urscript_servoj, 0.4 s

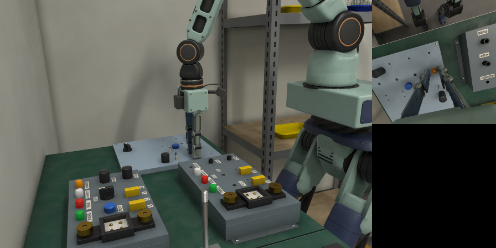R joints 2 36 -14 122 21 24 -32, 417 -100 24, -1 0 -100, 1 100 0, 27. Torso joints 380. Base. Camera 713 704 348, -31 -91 -28, -94 33 -3
servoj([0.0396, 0.6321, -0.2449, 2.1338, 0.3582, 0.4190, -0.5636])
rq_move(206)
set_torso([0.380])
set_base([0.000, 0.000, 0.0000])

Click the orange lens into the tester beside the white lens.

servoj([0.0371, 0.6310, -0.2438, 2.1367, 0.3587, 0.4157, -0.5612])
set_base([0.000, 0.000, 0.0001])
